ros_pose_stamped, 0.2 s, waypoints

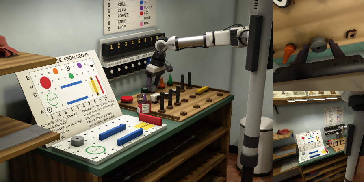R 869 96 37, 21 11 -97, -44 90 0, 62. Base. Camera -830 1109 568, 85 -46 -27, -48 -88 1
pose: {position: {x: 0.8690, y: 0.0958, z: 0.0374}, orientation: {x: -0.221, y: 0.968, z: 0.028, w: 0.116}}
gripper: {position: 0.0620}
base: {forward: 0.0000, left: 0.0000, turn_left: 0.000}

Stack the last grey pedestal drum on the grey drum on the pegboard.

pose: {position: {x: 0.8691, y: 0.0961, z: 0.0377}, orientation: {x: -0.220, y: 0.968, z: 0.029, w: 0.116}}
gripper: {position: 0.0220}
base: {forward: 0.0004, left: 0.0004, turn_left: 0.000}
